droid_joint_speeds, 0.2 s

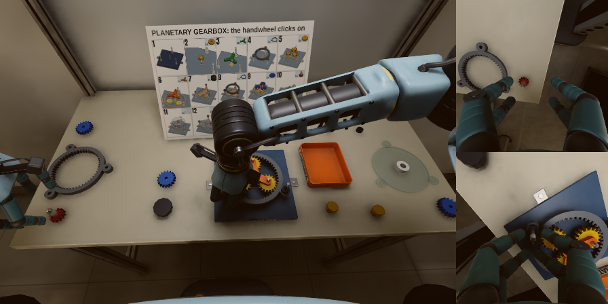R joints 97 22 -105 118 -90 76 -55, 335 -14 69, 0 0 -100, 87 -49 0, 23, tips 18 -18 131, 19 22 131, -19 12 129, -19 -11 129. L joints 107 107 -101 139 -89 97 -137, 291 367 134, 0 0 -100, -99 -17 0, 57, tips 18 36 131, 19 -37 131, -19 -36 131, -19 36 131. Torso joints 701. Base. Head -1 56. Camera 124 0 539, 56 -1 -83, -2 -100 0

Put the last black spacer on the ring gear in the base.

[0.26, 0.25, 0.30, 0.10, 0.40, 0.27, -0.15, 0.72, 0.000, 0.000, 0.000, 0.000, -0.024, 0.000, 0.000, 0.011, 0.001, 0.000, -0.006, 0.000, 0.00, 0.00, 0.00, 0.00, 0.00, 0.00, 0.00, 0.50, 0.000, 0.000, 0.000, 0.000, 0.000, 0.000, 0.000, 0.000, 0.000, 0.000, 0.000, 0.000, 0.000, 0.000, 0.000, 0.00, 0.00, 0.00]
